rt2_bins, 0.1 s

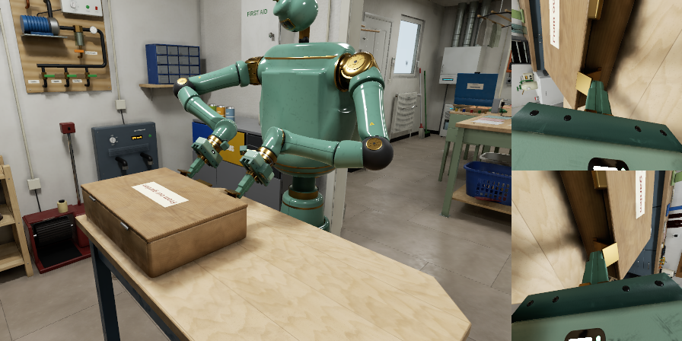R 468 -129 89, 76 0 -64, 64 0 76, 0. L 468 128 92, 77 0 -64, -64 1 -77, 0. Base. Camera 1044 805 438, -66 -69 -30, -73 69 1

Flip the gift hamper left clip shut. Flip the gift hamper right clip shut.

0 128 128 129 128 128 128 255 129 128 128 128 128 128 255 128 128 128
